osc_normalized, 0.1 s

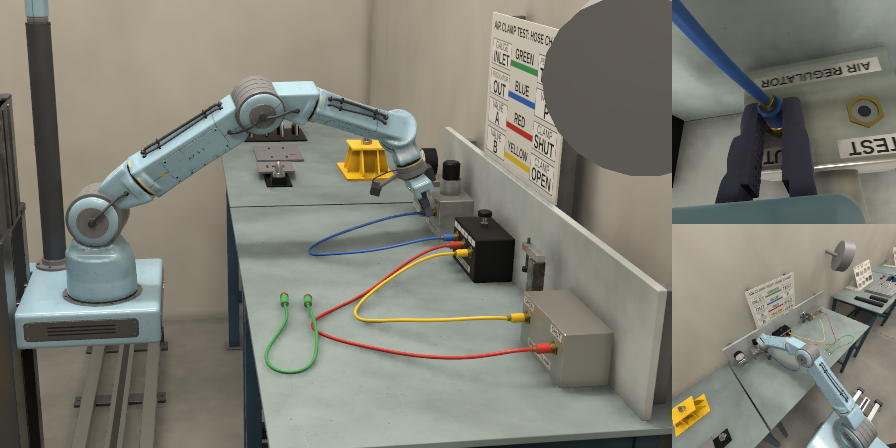R 778 39 921, 38 -1 -93, 0 100 -1, 13. Base. Camera 248 -1956 1519, 15 94 -30, 99 -16 2

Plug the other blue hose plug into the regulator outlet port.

[0.003, 0.005, -0.001, -0.003, -0.005, 0.001, 0.26, 0.000, 0.000, 0.000]
